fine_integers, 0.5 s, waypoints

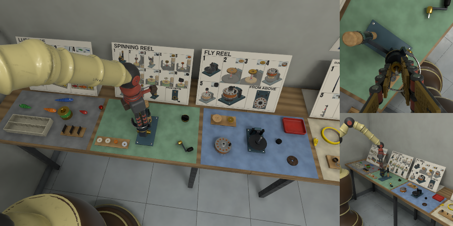R 418 -402 177, 0 -1 -100, -94 -35 0, 20. Base. Camera -58 -470 932, 54 -7 -84, -17 -99 -2
41780,-40238,17717,25733,-17922,149,1993,0,0,0

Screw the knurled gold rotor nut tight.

41778,-40266,16965,25736,-17925,144,1075,1,26,1
